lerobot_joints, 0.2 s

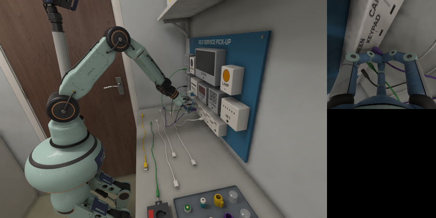R joints -21 36 102 72 -18 125, 614 171 108, 66 -3 -75, -75 5 -66, 0, tips 0 -6 130, 8 4 133, -8 4 133. Torso joints 255. Base. Camera 319 -678 539, 12 90 -42, 98 -17 -9
{"j1.pos": -20.5, "j2.pos": 35.7, "j3.pos": 102.0, "j4.pos": 72.4, "j5.pos": -18.3, "j6.pos": 124.7, "grip.pos": 0, "thumb_x.pos": 0.0, "thumb_y.pos": -6.2, "thumb_z.pos": 129.9, "index_x.pos": 7.9, "index_y.pos": 4.2, "index_z.pos": 133.4, "middle_x.pos": -8.2, "middle_y.pos": 4.3, "middle_z.pos": 133.3, "t1.pos": 255.0, "forward.pos": 0.0, "left.pos": 0.0, "turn_left.pos": 0.0}

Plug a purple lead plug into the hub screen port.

{"j1.pos": -20.2, "j2.pos": 36.3, "j3.pos": 100.8, "j4.pos": 73.2, "j5.pos": -18.1, "j6.pos": 123.6, "grip.pos": 2, "thumb_x.pos": 0.0, "thumb_y.pos": 1.0, "thumb_z.pos": 124.0, "index_x.pos": -11.9, "index_y.pos": -6.6, "index_z.pos": 116.1, "middle_x.pos": 11.7, "middle_y.pos": -6.5, "middle_z.pos": 116.0, "t1.pos": 255.1, "forward.pos": 0.0, "left.pos": 0.0, "turn_left.pos": 0.0}
